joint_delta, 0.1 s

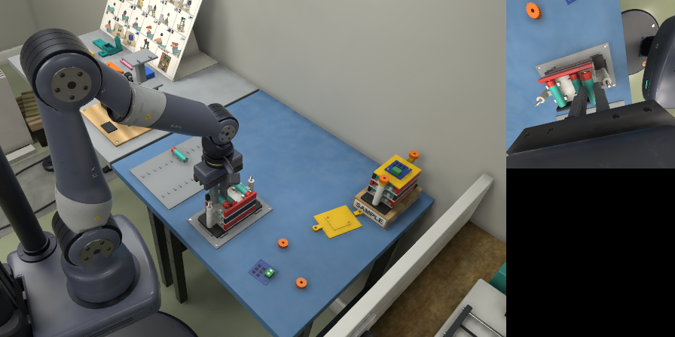R joints -4 12 111 0 57 81, 369 24 99, 0 0 -100, -97 -24 0, 17. Torso joints 520. Base. Camera 72 -612 878, 38 61 -70, 87 -49 4

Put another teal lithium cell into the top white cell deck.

R499509506500483501483 B500500500
